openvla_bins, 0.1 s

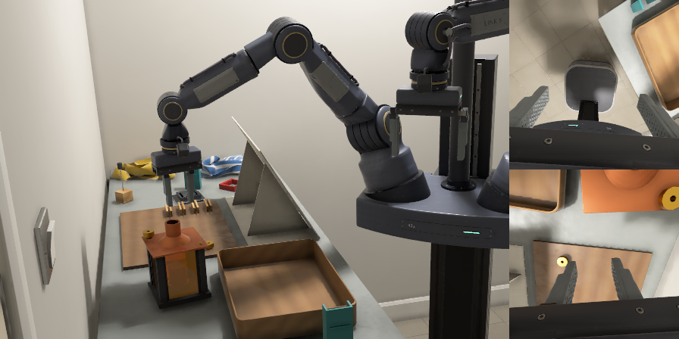R -180 71 1558, 5 95 30, -91 16 -37, 42. L 326 -35 1220, 6 95 30, -91 -7 42, 110. Base. Camera 700, -6 -95 -30

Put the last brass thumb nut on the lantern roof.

135 128 139 126 94 118 97 128 128 128 128 128 128 255 128 128 128
